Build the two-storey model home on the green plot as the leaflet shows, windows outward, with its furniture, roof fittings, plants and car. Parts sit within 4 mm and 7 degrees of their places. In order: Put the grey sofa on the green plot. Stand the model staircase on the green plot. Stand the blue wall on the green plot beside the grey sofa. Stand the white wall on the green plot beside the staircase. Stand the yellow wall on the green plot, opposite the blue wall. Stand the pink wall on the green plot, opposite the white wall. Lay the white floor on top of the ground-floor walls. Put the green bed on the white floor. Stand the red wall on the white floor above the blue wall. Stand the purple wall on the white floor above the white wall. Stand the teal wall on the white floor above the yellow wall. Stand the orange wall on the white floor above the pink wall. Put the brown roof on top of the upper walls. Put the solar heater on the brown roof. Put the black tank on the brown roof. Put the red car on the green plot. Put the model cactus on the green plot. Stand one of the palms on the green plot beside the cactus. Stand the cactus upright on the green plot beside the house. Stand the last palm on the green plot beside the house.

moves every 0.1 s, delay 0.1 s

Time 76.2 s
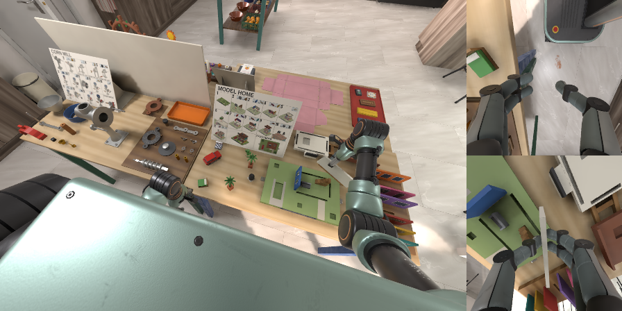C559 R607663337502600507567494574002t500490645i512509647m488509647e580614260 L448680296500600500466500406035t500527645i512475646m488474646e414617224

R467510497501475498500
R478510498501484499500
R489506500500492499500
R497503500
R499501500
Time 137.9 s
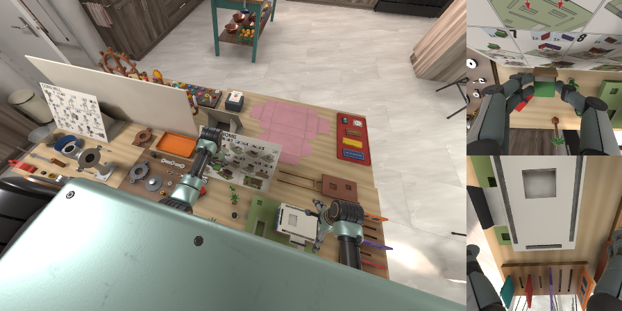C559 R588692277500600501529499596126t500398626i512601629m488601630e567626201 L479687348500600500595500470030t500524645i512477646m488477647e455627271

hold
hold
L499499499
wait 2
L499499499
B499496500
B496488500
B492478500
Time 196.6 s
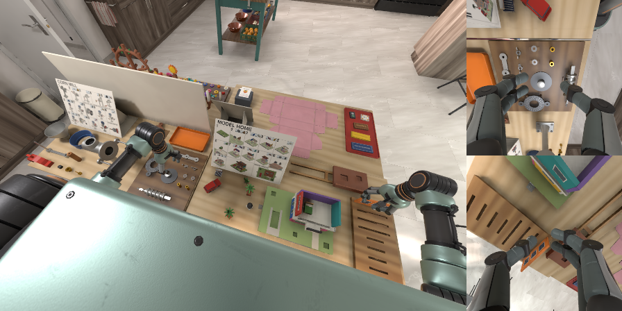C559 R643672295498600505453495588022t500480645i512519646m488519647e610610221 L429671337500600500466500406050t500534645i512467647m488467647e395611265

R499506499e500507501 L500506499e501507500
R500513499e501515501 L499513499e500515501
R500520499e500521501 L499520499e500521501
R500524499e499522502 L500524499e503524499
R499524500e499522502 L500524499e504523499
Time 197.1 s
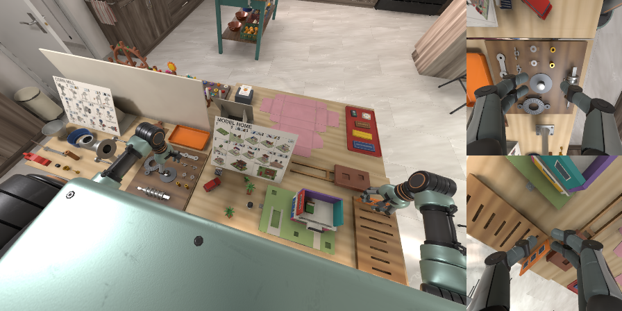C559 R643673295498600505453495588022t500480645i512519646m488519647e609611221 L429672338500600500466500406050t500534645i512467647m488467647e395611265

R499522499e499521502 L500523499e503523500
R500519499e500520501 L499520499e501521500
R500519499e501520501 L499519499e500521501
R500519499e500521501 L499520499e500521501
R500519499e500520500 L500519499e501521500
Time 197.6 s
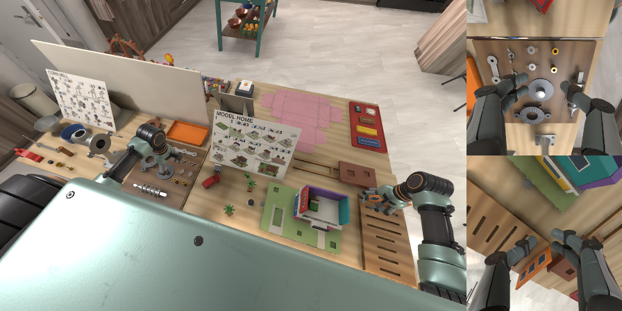C559 R643674295498600505453495588022t500480645i512519646m488519647e609611221 L429673337500600500466500406050t500534645i512467647m488467647e396612265

R500519499e500520500 L500519499e501521501
R499518499e500520501 L500518499e500520501
R499515499e501519500 L500516499e499519501
R500510499e503516499 L499510499e497515502
hold
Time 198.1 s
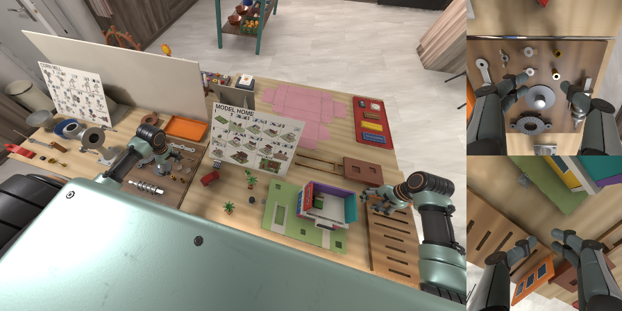C559 R643673295498600505453495588022t500480645i512519646m488519647e609611221 L429673337500600500466500406050t500534645i512467647m488467647e396612265

hold
hold
hold
hold
R509497504500508500500
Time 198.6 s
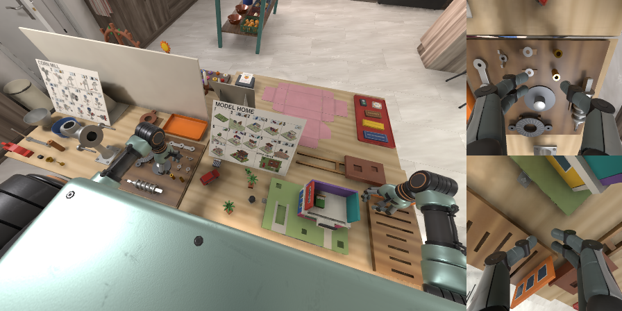C559 R643672295498600505453495588022t500480645i512519646m488519647e610610221 L429671337500600500466500406050t500534645i512467647m488467647e395611265

R521495508500517501500
R535492513500528501500
R544489516500535500500
R544487516501535500500
R539488514501532500500 L500500499
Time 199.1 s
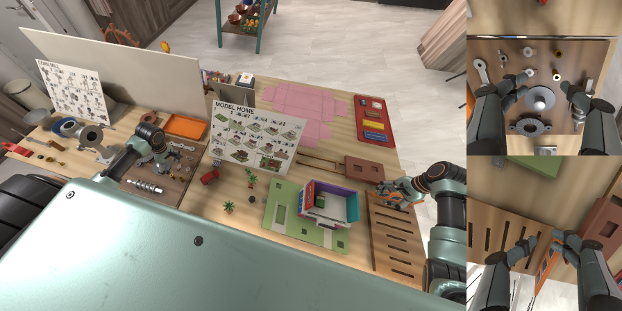C559 R660668302499600506495494600022t500480645i512519646m488519647e613606232 L429671337500600500466500406050t500534645i512467647m488467647e395611265

R529490511500524499500
R519493507500515499500
R510495503501508499500
R504496500500504499500
R501498499
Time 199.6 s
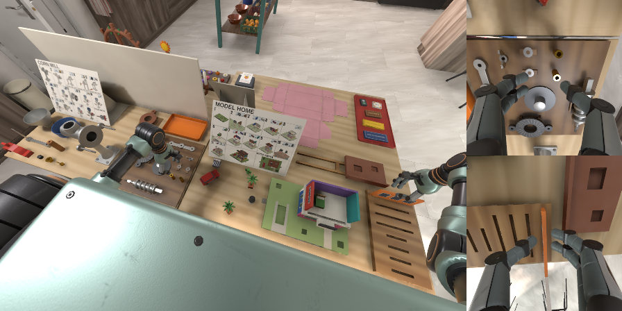C559 R671665306501600506528494596022t500480645i512519646m488519647e616597246 L429671337500600500466500406050t500534645i512467647m488467647e395611265

hold
R500499500
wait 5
R499499499
hold
hold
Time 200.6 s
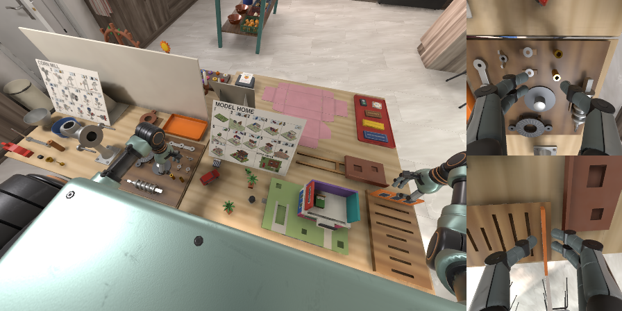C559 R672665306501600506529494596022t500480645i512519646m488519647e616597247 L429671337500600500466500406050t500534645i512467647m488467647e395611265

R499506500
R499514500501500500500
R499517500
R499516500
R499513499
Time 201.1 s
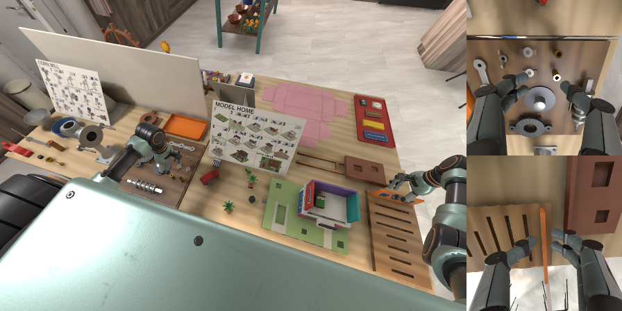C559 R672671307501600507529493596022t500480645i512519646m488519647e615597249 L429671337500600500466500406050t500534645i512467647m488467647e395611265

R499509499
R499505500
R499503500
R500501499
hold
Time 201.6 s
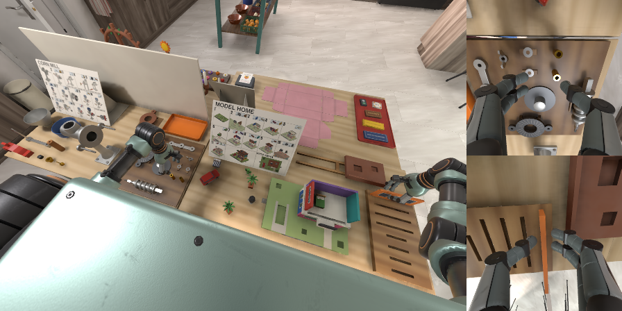C559 R672675307501600507529493596022t500480645i512519646m488519647e614596252 L429671337500600500466500406050t500534645i512467647m488467647e395611265

R500499499
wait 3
Rt500505500i500496500m500495500
hold
Rt500505500i500496500m500495500
Rt500505500i500496500m500495500
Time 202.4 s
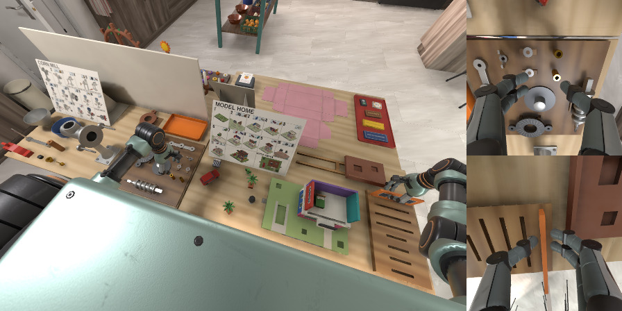C559 R672675307501600507529493596016t500483646i512517646m488516647e614596252 L429671337500600500466500406050t500534645i512467647m488467647e395611265

Rt500505500i500496500m500495500
Rt500505500i500496500m500495500
Rt500505500i500496500m500495500
Rt500500499i500496501m500499500
Rt500500499i500495500 L499493499
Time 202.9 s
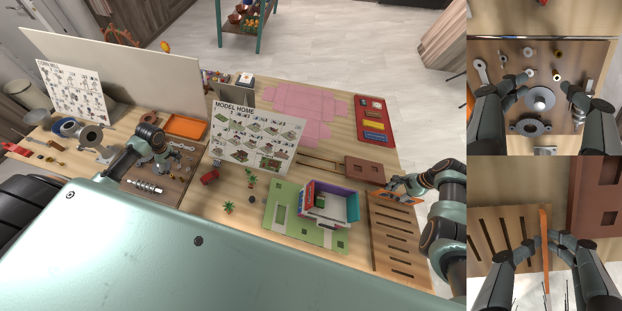C559 R672675307501600507529493596005t500488646i512512646m488511647e614596252 L429671337500600500466500406050t500534645i512467647m488467647e395611265

Rt500508497i500496498m500493497 L500482499
R500499499t500516493i500492495m500488495 L500476499
R500498499t500522490i500488494m500484493 L500476499
R500492499t500520490i500487494 L500483499
R500481498t500518491
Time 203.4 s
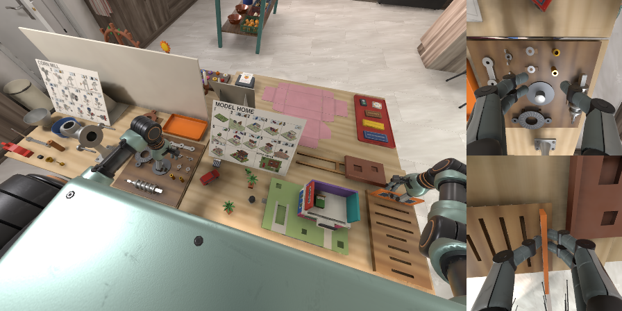C559 R672675307501600507529493596002t500490645i512510646m488510647e614595252 L429663337500600500466500406050t500534645i512467647m488467647e390607267

R496472497i500486494 L500498499
R487469495
R480468493
R476465492
R472461490501501500500
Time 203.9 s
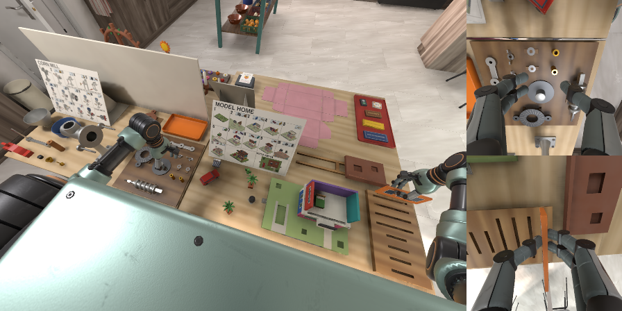C559 R667662305502600507529493596002t500491645i512510646m488510647e616600241 L429661337500600500466500406050t500534645i512467647m488467647e389606268

R468457488
R465454488
R465454489
R468459490
R474468491500500501500
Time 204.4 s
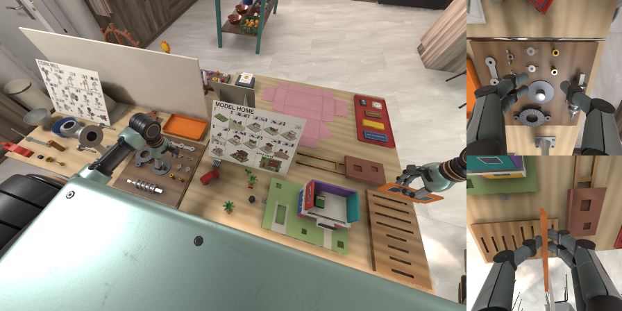C559 R650639300503600508529492595002t500491645i512510646m488510647e621599224 L430661337500600500466500406050t500534645i512467647m488467647e389606268

R481477493
R487485495
R493492497
hold
hold
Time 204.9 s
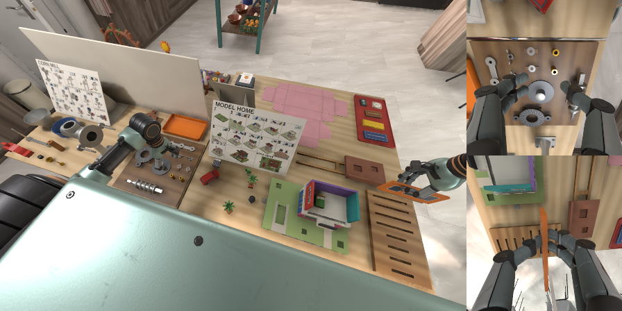C559 R641628297502600508529492595002t500491645i512510646m488510647e624595219 L430661337500600500466500406050t500534645i512467647m488467647e390606268

hold
hold
B499501500
B495507500
B489518500
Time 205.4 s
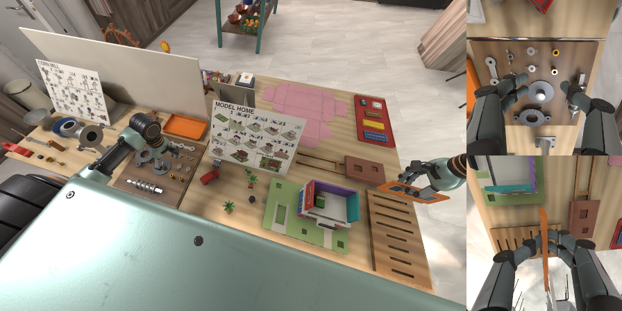C559 R641629297502600508529492595002t500491645i512510646m488510647e624595219 L429661337500600500466500406050t500534645i512467647m488467647e389606268

B481531500
B475540500
B470548500
R496496498 B469551500
B469550500
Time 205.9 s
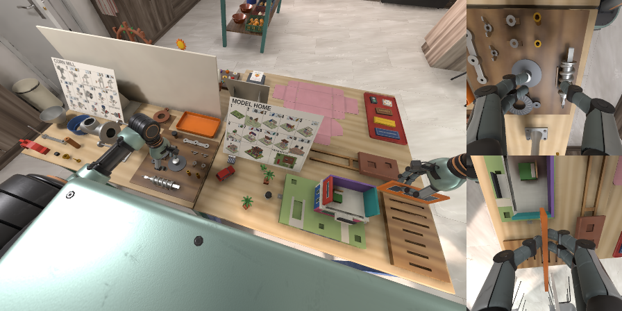C559 R640628297502600508529492595002t500491645i512510646m488510647e627594220 L429661337500600500466500406050t500534645i512467647m488467647e392605269

Ri500486493m500483492 B470547500
B474541500
B480533500
B486523500
B494510501
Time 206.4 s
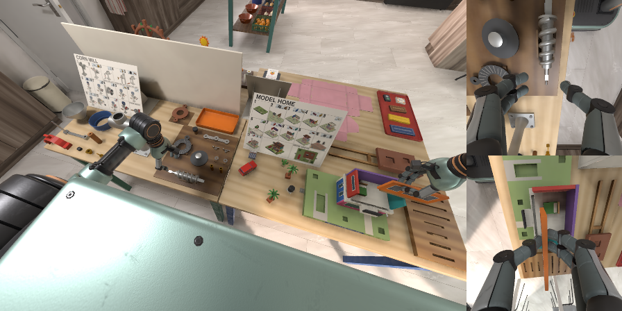C559 R641628297502600508529492595002t500491645i512510646m488510647e627595221 L430661338500600500466500406050t500534645i512467647m488467647e393606269

hold
hold
hold
hold
hold
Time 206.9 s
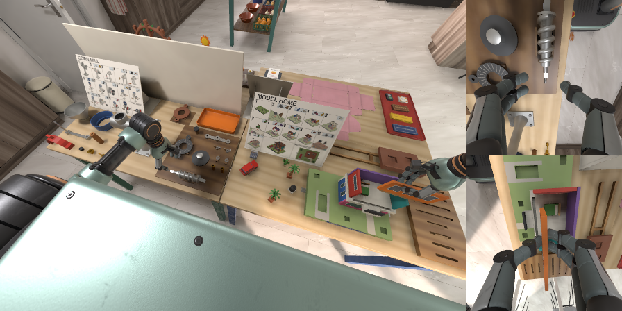C559 R640629297501600508529492595002t500491645i512510646m488510647e622595219 L429661337499600500466500406050t500534645i512467647m488467647e388606268

hold
hold
hold
hold
R492501497
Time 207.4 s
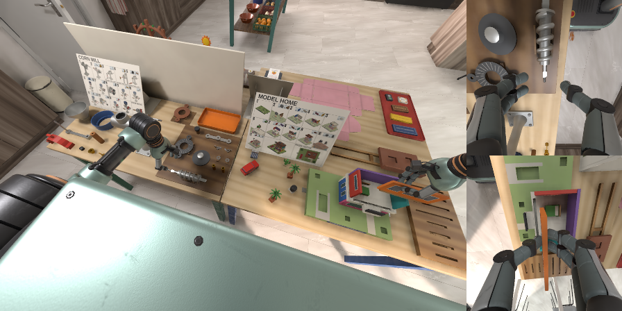C559 R641628297502600508529492595002t500491645i512510646m488510647e624595220 L430661337500600500466500406050t500534645i512467647m488467647e390606268

R482503494
R478515491501500499500
R480527491
R487532494
R494530498
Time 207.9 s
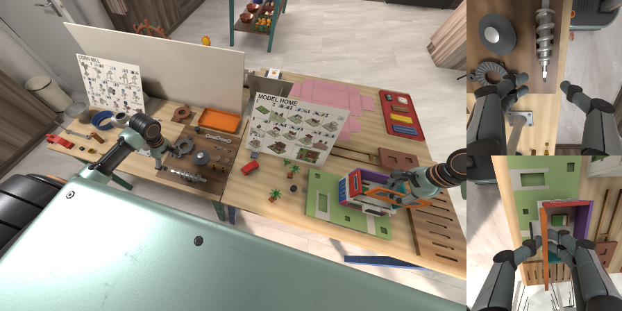C559 R633637294503600508529491595002t500491645i512510646m488510647e622597214 L430661337500600500466500406050t500534645i512467647m488467647e390606268

R498525499
R499517499
R499509499
R499503498
R499500498
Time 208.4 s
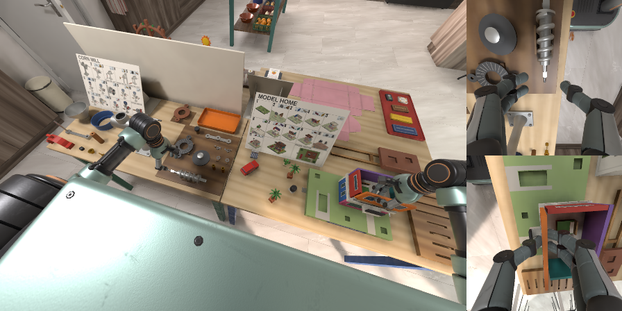C559 R631648294502600508529491595002t500491645i512510646m488510647e617603213 L430661337500600500466500406050t500534645i512467647m488467647e390606268

hold
R500500500
Rt500517492
R499499500
hold
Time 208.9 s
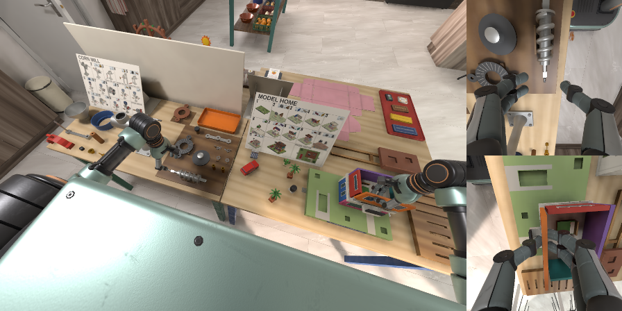C559 R631648294502600508529491595002t500490645i512510646m488510647e616604213 L430661337500600500466500406050t500534645i512467647m488467647e390606268

hold
hold
R500501501500499500500
R499503503499498500500
R499502503
R499500501
